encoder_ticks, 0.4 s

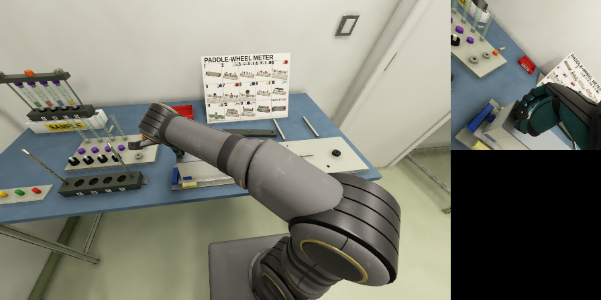R joints -32 -4 14 102 -30 60 60, 389 248 139, -2 0 -100, 100 -6 -2, 21, tips 10 22 104, 21 57 105, 5 56 105. Torso joints 407. Base. Head -7 47. Camera 18 149 529, 68 -8 -73, -12 -99 0
1687,2007,2211,3210,1706,2730,2732,21,10,22,104,21,57,105,5,56,105,407,0,0,2048,1970,2584

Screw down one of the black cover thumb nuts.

1581,2263,2201,2904,1613,3197,3317,6,14,34,101,19,51,103,5,52,103,407,0,0,2048,1971,2584
